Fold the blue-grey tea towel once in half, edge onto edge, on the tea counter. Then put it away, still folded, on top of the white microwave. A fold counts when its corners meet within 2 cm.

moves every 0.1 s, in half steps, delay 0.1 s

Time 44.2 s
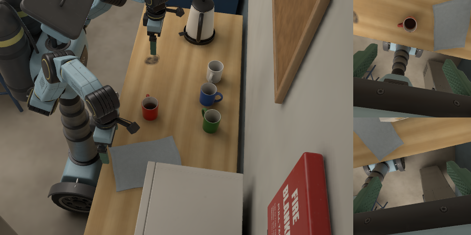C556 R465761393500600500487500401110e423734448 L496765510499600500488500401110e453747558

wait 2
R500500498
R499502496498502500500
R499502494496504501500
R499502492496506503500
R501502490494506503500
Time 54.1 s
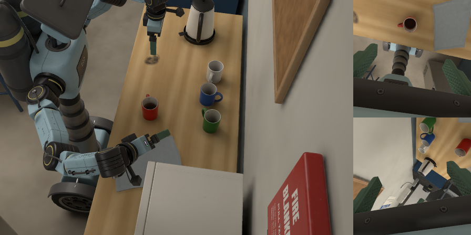C556 R498767403550556566429571493110e423786396 L496765510499600500488500401110e453747558

R505544505491488507500e504502501
R503538506493490507500e502502500
R501534504493492507500e502502500
R501532504493494507500e502502500
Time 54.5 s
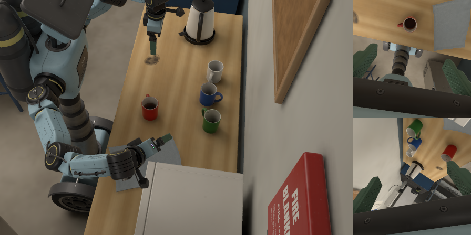C556 R499778405540563566426565482110e424787396 L496765510499600500488500401110e453747558

R500528502495494505500e502504500
R500520502497494505500e502502502
R500516502499496504500
R500514502498496502500
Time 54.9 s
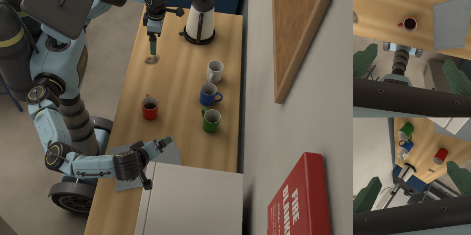C556 R499784405534568565425561476110e425788396 L496765510499600500488500401110e453747558

R498510500498498502500
R498506500
R500502500
hold
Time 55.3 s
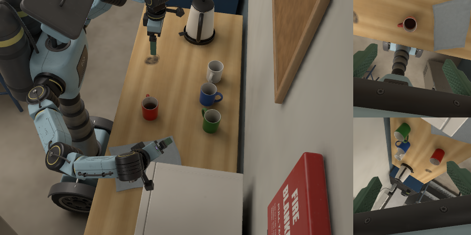C556 R499786405532569565424560474110e425789396 L496765510499600500488500401110e453747558

hold
R498502500498500500495 L500502498500502500495
R485514496492504503500 L492512487500510498500
R471532492487510506486 L482528474499518494488
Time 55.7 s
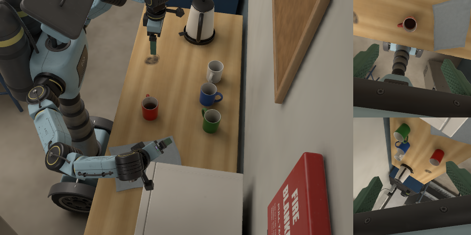C556 R499786405532570564424559474105e424789396 L496766509500600500486500401105e453747558

R452556487479518507500 L470546458497530492500
R439574484469522510489 L460564445495542491489
R436582487465524513500 L455576438494548489500e499492520
R438584491463524513490 L453584436493548491491e512506512
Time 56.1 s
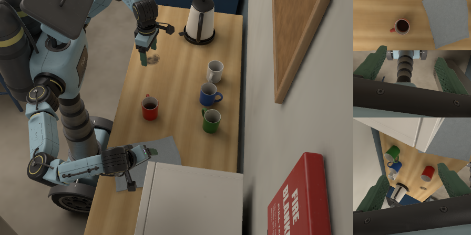C556 R488800403535583544416548475083e410795389 L489777499506600497461500408082e452744564

R441582496463522513500 L453588436493546491500e523518505
R447580499463520513493 L455590438491542493493e522520497
R456578504466518515500 L453592442491540495500e517518490
R461574508468516515494 L452594446491536495494
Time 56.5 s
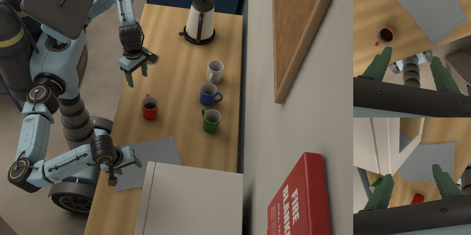C556 R475818402531594513408533478065e394800386 L478797485510599489432498426066e455747564

R467570513468514515500 L455596450493534495500
R474566516467512513495 L457598452493532495495
R480564519469512512500 L455600454492528497500e511530466
R485564522472510514497 L455600456494526499496e509530462
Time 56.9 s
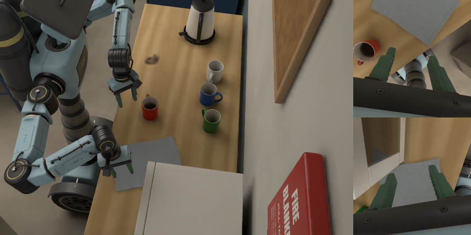C556 R468833405521597486403519482054e390802386 L468819474510598481416498446055e459753559

R487564524474508514500 L458600459494524499500e508536458
R489566522475508512496 L462602463494522499497e508540456
R489568522477506511500 L465602467494520499500e506544455
R491570520479504509500 L467600468494518499500e506548455
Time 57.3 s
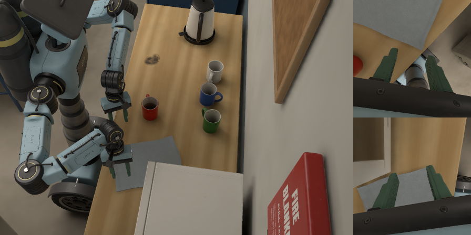C556 R465848410511593466401506486047e397804386 L459841465506597475407497462048e461760550

R492574515481504509500 L472598474496516499500e517566461
R492574513485504508497 L477594477496514499497e528584472
R495572511489502506500e531516508 L483590482496510499500e532594481
R497570508492500503500e527516506 L486584488498506500500e529594488
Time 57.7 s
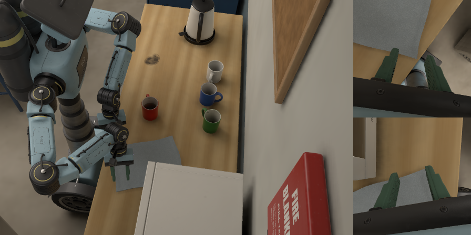C556 R463864413504588453401498488044e406808388 L453863460504596472404496474045e465775541

R497564505494500503500e521518507 L491572493498504500500e523588495
R498556502 L497558496e518578499
R500532502 L500532500e508542499
R500510500 L500510500e502512500
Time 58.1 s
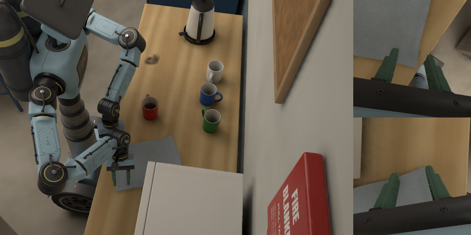C556 R463877414502586450401496488044e411812389 L451878458503596471403496476045e470795540

Le500500500
hold
R498502500 L500502502
R490510499 L491512505e505518503
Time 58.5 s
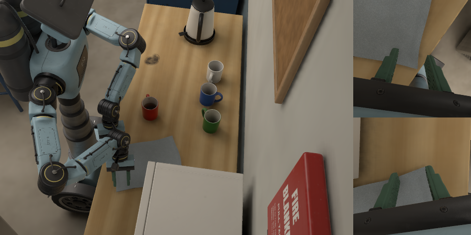C556 R463878414502587450401496488044e411812389 L451878458503595470403496476045e470796540

R482522499 L483522508e507536503
R482530499 L483530506e507544505
R486534498 L487534506e507546503
R492532497e496506499 L491532505e503542504
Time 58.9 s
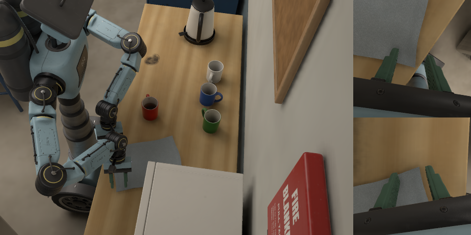C556 R460883414503587450401496488044e409813389 L448883460503595470403496476045e471802541

R496526499e502508502 L494526503e500534502
R498516500 L498514500e500518502
hold
hold
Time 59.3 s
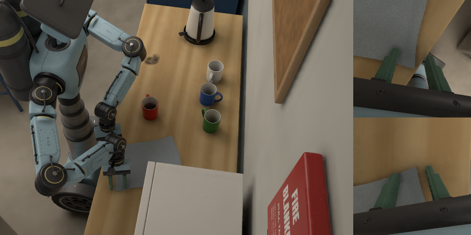C556 R459886413503586450401497488044e409815389 L447887460504595470403497476045e472809541

hold
R502506500500500502491 L504506501502500502490e503510506
R506506501500500502482 L508506503502500502482e503518506
R508506501 L508506501
R506506501501500504490 L508506501500500500490
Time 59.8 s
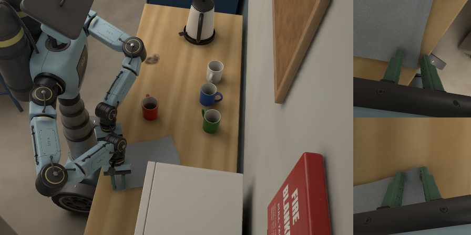C556 R460886414504586450401497488026e410815389 L448887461504596471403497476027e472811542

R508506503 L510506503500500500500
R508506501502500502493 L510506503500500502493
R508506501 L512506502
R508506501500500502495 L510506503500500500495
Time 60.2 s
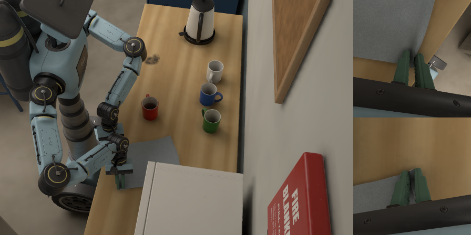C556 R461887414503586450401497489009e412815390 L450887461504596471403497476010e473811543

R510506503500500502495 L510506503500500500495
R510506503 L510506503
hold
hold
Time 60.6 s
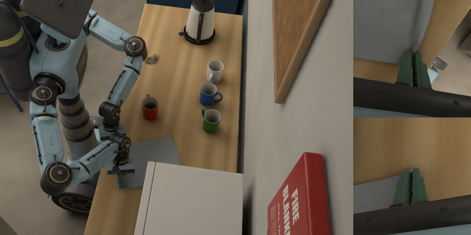C556 R463887415502586450401496489004e414816390 L451887461504595470403497477005e473811544

R502506498500500500490 L504506499502500500490
hold
hold
L502506502500500500500
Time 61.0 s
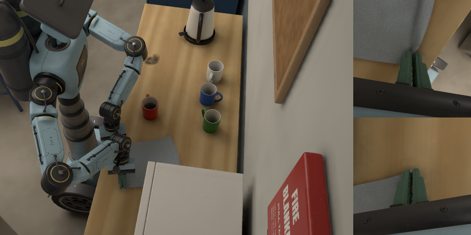C556 R463887415502586450401496489004e414816390 L451887461504596471403497477004e473811544

hold
hold
R504488499 L506488501
R508470501 L510470503
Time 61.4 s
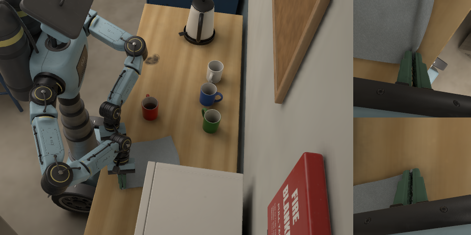C556 R463887415502586450401496489004e414816390 L451887461504595470403496477004e474811544

R514454502 L514454502
R517444506 L517444504
R527438508502500502500 L527438506502500500500
R538436509 L538436509504500499500
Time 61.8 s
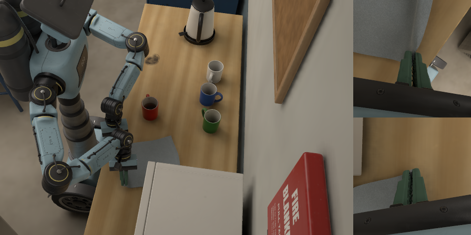C556 R466877415502586450401496489004e415813390 L454878462504595471403496477004e475806547

R552440513500502502500 L552440513504500499500e509462521
R565446517502504502500 L565448517506502499500
R580462521503502504500e567486531 L579464519506502499500
R588484522503502504500e577490542 L588484520508500499500
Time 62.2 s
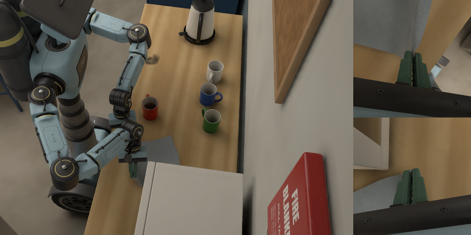C556 R477864418500587452401495490004e423810393 L466865465504596474403498477004e477799552

R588510522502502502500e571498543 L588510520508500497500
R582530521502502502500e563512544 L584530521508500497500
R573540518502502502500 L573542518508500497500
R565546515504502501500 L567546515508502497500
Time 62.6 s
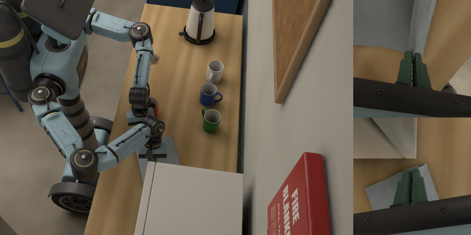C556 R494864422498588453401493491004e439810403 L482865469504598478403499477004e479801555

R554548513504502501500 L554548513508502497500
R544542510502502502500 L542540510506500497500e495516491
R523526507 L523524505
R506510501
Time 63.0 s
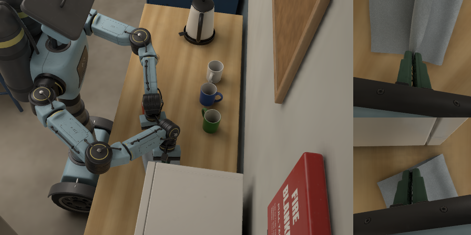C556 R508875426494589456401490493004e449814412 L497876472505599484402502478004e478807553

hold
L500498500
hold
hold
